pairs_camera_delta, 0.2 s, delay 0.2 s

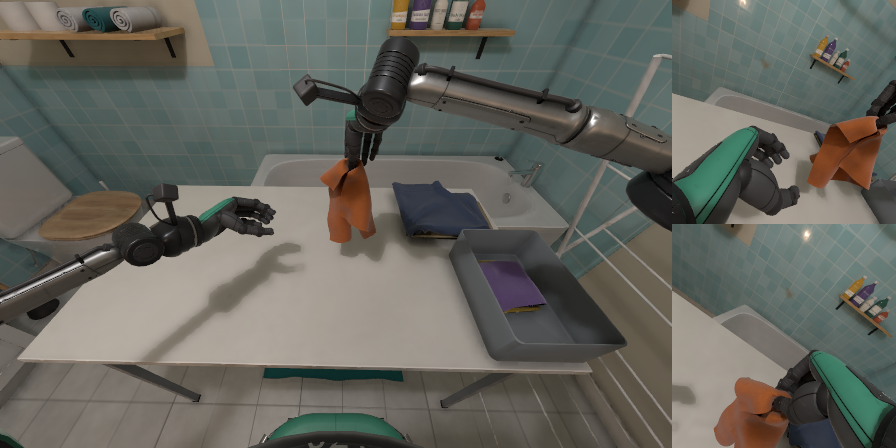R 32 -133 491, -8 62 78, -2 -78 62, 0, tips 15 38 124, 21 52 126, 4 49 126, -12 47 122, -27 49 109. L -150 -5 513, 87 24 43, 15 69 -71, 40, tips 15 -20 124, 21 -74 126, 4 -74 125, -12 -75 122, -28 -77 109. Base. Head 0 41. Camera 573, 0 -71 -70

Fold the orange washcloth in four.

R: position x=-1 y=-5 z=-34 rotation rx=-1.4 ry=+0.2 rz=+1.1 thumb thumb_x=+7 thumb_y=+43 thumb_z=-26 index index_x=-3 index_y=-25 index_z=-13 middle middle_x=+1 middle_y=-15 middle_z=-8 ring ring_x=+0 ring_y=+0 ring_z=+0 little little_x=+0 little_y=+0 little_z=+0 | L: position x=+14 y=-2 z=+1 rotation rx=+0.1 ry=+0.7 rz=-4.5 grip=+1 thumb thumb_x=+0 thumb_y=+1 thumb_z=+0 middle middle_x=+0 middle_y=+0 middle_z=+0 ring ring_x=+0 ring_y=+0 ring_z=+0 little little_x=+0 little_y=+0 little_z=+0 | base forward=+0 left=+0 turn_left=+0.0
